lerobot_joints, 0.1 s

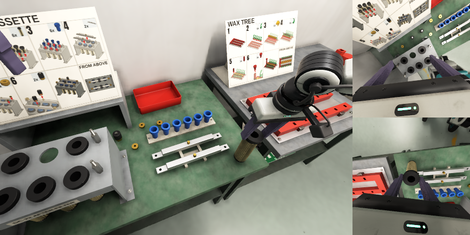R joints 109 52 -117 116 -94 68 -125, 452 -229 173, 18 2 -98, -14 99 0, 57. L joints -17 125 35 94 125 -99 23, 400 389 427, 0 0 -100, 0 -100 0, 128. Torso joints 407. Base. Head 3 49. Camera 148 4 592, 65 4 -76, 5 -100 0
{"right_j1.pos": 108.5, "right_j2.pos": 52.5, "right_j3.pos": -117.0, "right_j4.pos": 116.0, "right_j5.pos": -93.8, "right_j6.pos": 68.3, "right_j7.pos": -125.4, "right_grip.pos": 45, "left_j1.pos": -17.5, "left_j2.pos": 125.2, "left_j3.pos": 34.9, "left_j4.pos": 93.6, "left_j5.pos": 124.8, "left_j6.pos": -99.5, "left_j7.pos": 22.7, "left_grip.pos": 100, "t1.pos": 406.5, "forward.pos": 0.0, "left.pos": 0.0, "turn_left.pos": 0.0, "pan.pos": 3.1, "tilt.pos": 49.3}

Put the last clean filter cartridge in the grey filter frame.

{"right_j1.pos": 111.9, "right_j2.pos": 53.1, "right_j3.pos": -114.3, "right_j4.pos": 115.9, "right_j5.pos": -89.4, "right_j6.pos": 72.5, "right_j7.pos": -127.1, "right_grip.pos": 37, "left_j1.pos": -17.4, "left_j2.pos": 125.2, "left_j3.pos": 34.9, "left_j4.pos": 93.6, "left_j5.pos": 124.8, "left_j6.pos": -99.5, "left_j7.pos": 22.7, "left_grip.pos": 100, "t1.pos": 406.7, "forward.pos": 0.0, "left.pos": 0.0, "turn_left.pos": 0.0, "pan.pos": 3.3, "tilt.pos": 49.3}
